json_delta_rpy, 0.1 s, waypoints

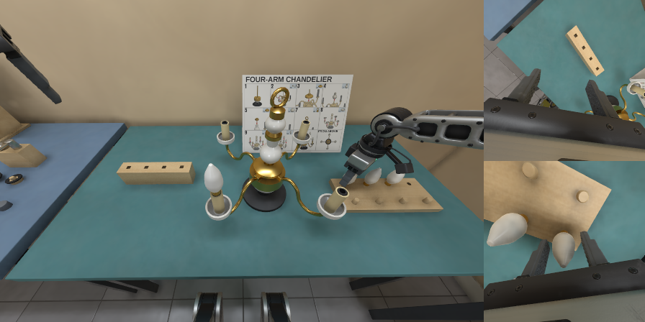R 451 -352 57, 0 0 -100, -59 81 0, 52. L 365 353 357, 20 8 -98, 64 -77 7, 76. Base. Head 0 46. Camera 121 0 478, 70 0 -72, 0 -100 0

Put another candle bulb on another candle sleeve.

{"right": {"position": {"x": -0.1, "y": 0.0, "z": -2.8}, "rotation": {"roll": 0.0, "pitch": -0.2, "yaw": -0.1}}, "left": {"position": {"x": 0.9, "y": -0.9, "z": 0.4}, "rotation": {"roll": -0.2, "pitch": 0.0, "yaw": -0.3}}, "base": {"forward": -0.5, "left": -0.1, "turn_left": 0.0}, "head": {"pan": 0.1, "tilt": -0.2}}
